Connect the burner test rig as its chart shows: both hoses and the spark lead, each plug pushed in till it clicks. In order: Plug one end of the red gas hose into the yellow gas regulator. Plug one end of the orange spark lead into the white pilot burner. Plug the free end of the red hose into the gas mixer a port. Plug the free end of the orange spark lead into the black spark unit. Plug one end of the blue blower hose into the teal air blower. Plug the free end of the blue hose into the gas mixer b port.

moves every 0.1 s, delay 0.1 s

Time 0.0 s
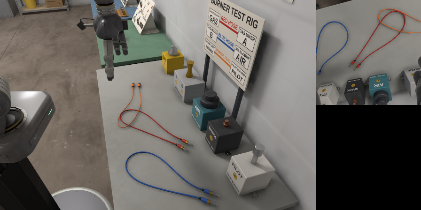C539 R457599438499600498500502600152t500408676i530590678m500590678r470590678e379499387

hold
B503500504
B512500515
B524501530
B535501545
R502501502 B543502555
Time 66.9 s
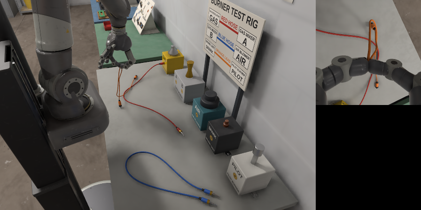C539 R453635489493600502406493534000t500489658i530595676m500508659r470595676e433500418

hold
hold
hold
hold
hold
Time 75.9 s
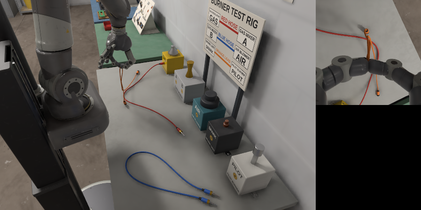C539 R453635489493600502406493534000t500489658i530595676m500508659r470595676e433500418

hold
hold
hold
hold
hold
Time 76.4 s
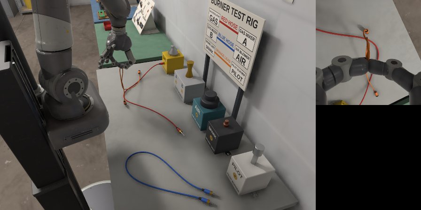C539 R453635489493600502406493534000t500489658i530595676m500508659r470595676e433500418

hold
hold
hold
hold
hold
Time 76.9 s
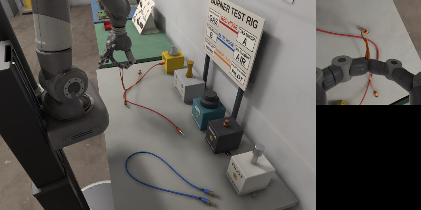C539 R453635489493600502406493534000t500489658i530595676m500508659r470595676e433500418

hold
hold
hold
hold
hold
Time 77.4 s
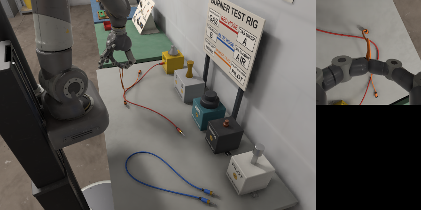C539 R453635489493600502406493534000t500489658i530595676m500508659r470595676e433500418

hold
hold
hold
hold
hold
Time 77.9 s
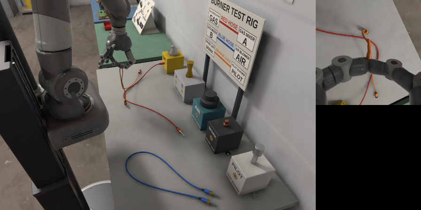C539 R453635489493600502406493534000t500489658i530595676m500508659r470595676e433500418

hold
hold
hold
hold
hold
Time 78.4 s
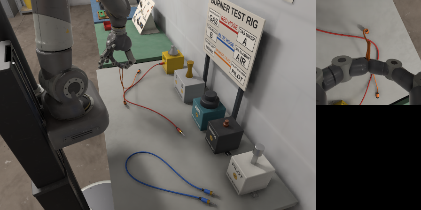C539 R453635489493600502406493534000t500489658i530595676m500508659r470595676e433500418

hold
hold
hold
hold
hold
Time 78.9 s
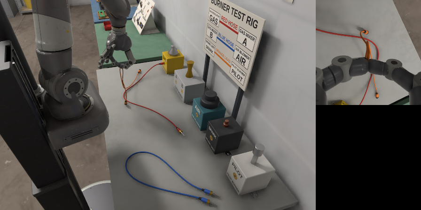C539 R453635489493600502406493534000t500489658i530595676m500508659r470595676e433500418

hold
hold
hold
hold
hold
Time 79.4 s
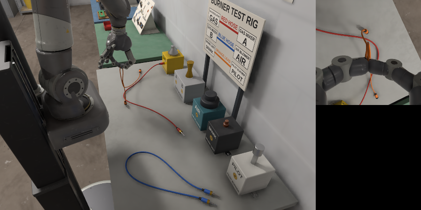C539 R453635489493600502406493534000t500489658i530595676m500508659r470595676e433500418

hold
hold
hold
hold
hold
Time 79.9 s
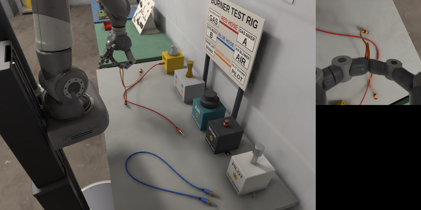C539 R453635489493600502406493534000t500489658i530595676m500508659r470595676e433500418

hold
hold
hold
hold
hold
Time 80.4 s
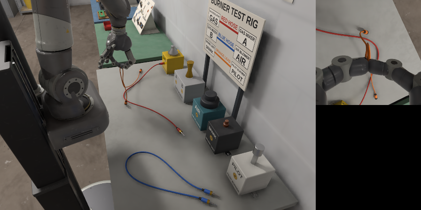C539 R453635489493600502406493534000t500489658i530595676m500508659r470595676e433500418

hold
Rm500472480
hold
hold
hold
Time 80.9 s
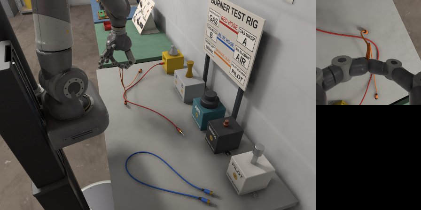C539 R453635489493600502406493534000t500489659i530595676m500508659r470595676e433500418

Rm500472479
hold
hold
hold
hold
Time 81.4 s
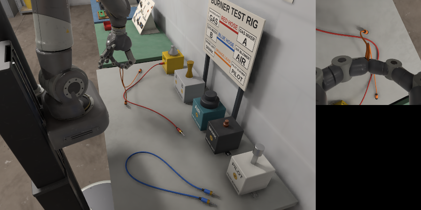C539 R453635489493600502406493534000t500489659i530595676m500507659r470595676e433500418

hold
hold
hold
hold
hold
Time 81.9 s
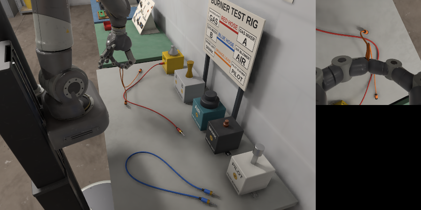C539 R453635489493600502406493534000t500489659i530595676m500507659r470595676e433500418

hold
hold
hold
hold
hold
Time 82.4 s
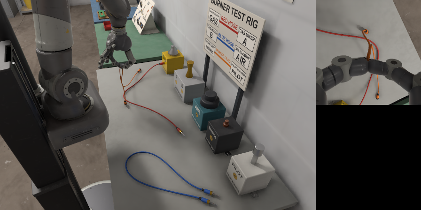C539 R453635489493600502406493534000t500489659i530595676m500507659r470595676e433500418

hold
hold
hold
hold
hold
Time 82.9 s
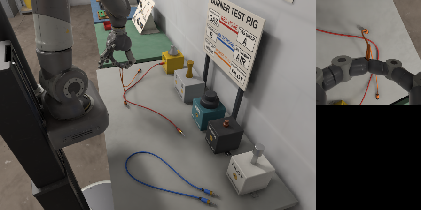C539 R453635489493600502406493534000t500489659i530595676m500507659r470595676e433500418

hold
hold
R505504494500499500500
R510509487500498500500
R517516478500496500500
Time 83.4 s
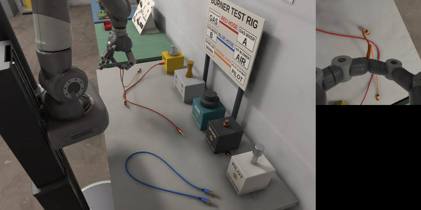C539 R455637486493600501406493533000t500489659i530595676m500507659r470595676e433500418

R522521472500495500500
R525525467500494500500
R527527465500494500500
R529527467500494500500
R533526469500494500500
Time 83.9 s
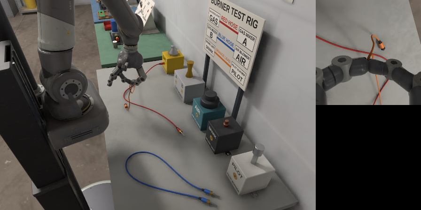C539 R469651468492600501403492522000t500489659i530595677m500507659r470595676e442502419

R535526470500494499500e527508510
R535526470499494499500e529510510
R535525469499494499500
R534524467500494499500
R531524466500494499500
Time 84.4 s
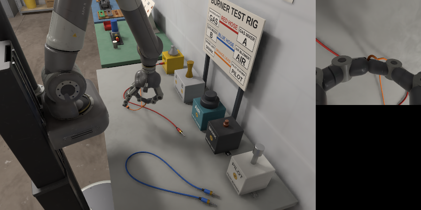C539 R488665451492600500401492510000t500489659i530595677m500507659r470595676e460507421

R529525465500494499500
R526527463499494500500e537517488
R523529462499494500500e539520480
R518531462500493499500e538521476
R511532463500493499500e535522477
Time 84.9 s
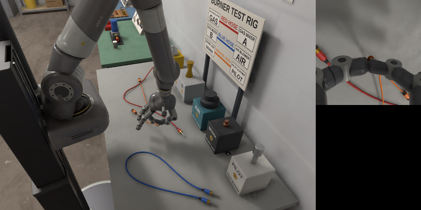C539 R502681430491600499400491497000t500489659i530595677m500507659r470595676e481518412

R505533464500494499500e530523484
R502533466500494499500e526523490
R504527473499495499500e522521491
R507520481499497499500e517517494
R505511490e509509499
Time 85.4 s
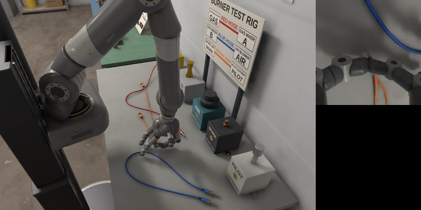C539 R504697413492600498401492487000t500489659i530595677m500507659r470595676e496530403

Re502502502
hold
hold
hold
R500500500500499500500
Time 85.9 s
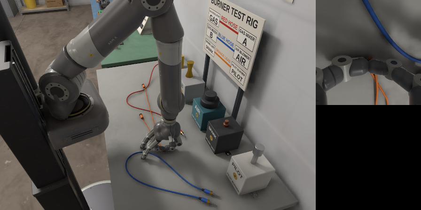C539 R505698412492600498401492487000t500489659i530595676m500507659r470595676e496531403

hold
hold
hold
hold
hold
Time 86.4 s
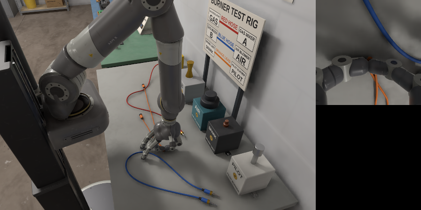C539 R505698412492600498401492486000t500489659i530595676m500507659r470595676e496531403

hold
hold
hold
hold
hold
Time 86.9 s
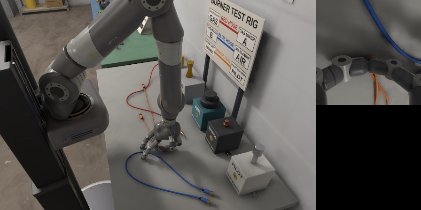C539 R505698412492600498401492486000t500489659i530595676m500507659r470595676e496531403

hold
hold
hold
hold
hold
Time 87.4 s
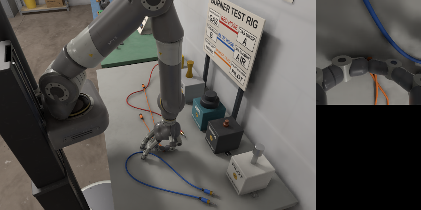C539 R505698412492600498401492486000t500489659i530595676m500507659r470595676e496531403

hold
hold
hold
hold
hold
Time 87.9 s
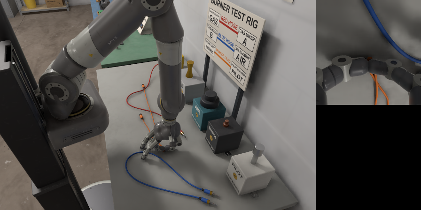C539 R505698412492600498401492486000t500489659i530595676m500507659r470595676e496531403

hold
hold
hold
hold
hold
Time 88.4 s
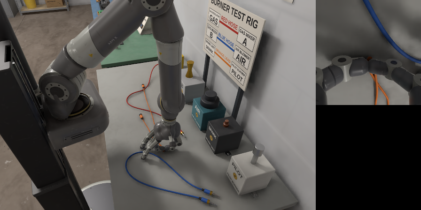C539 R505698412492600498401492486000t500489659i530595676m500507659r470595676e496531403

hold
hold
hold
hold
hold
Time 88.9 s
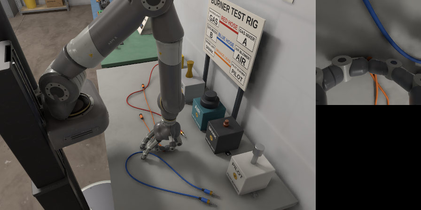C539 R505698412492600498401492486000t500489659i530595676m500507659r470595676e496531403

hold
hold
hold
hold
hold
